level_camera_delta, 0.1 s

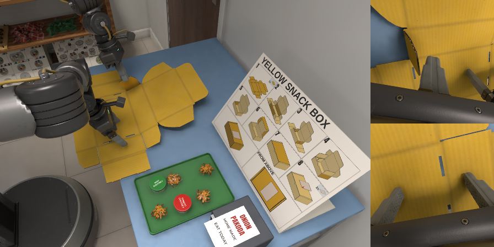R -230 711 555, 32 94 13, 38 0 -93, 100. L -224 630 745, 30 94 -17, 1 -19 -98, 0. Base. Camera 1528, 0 77 64, 100 0 0

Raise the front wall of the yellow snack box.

R500508501500500500500 L492477498503510497500 B500500500
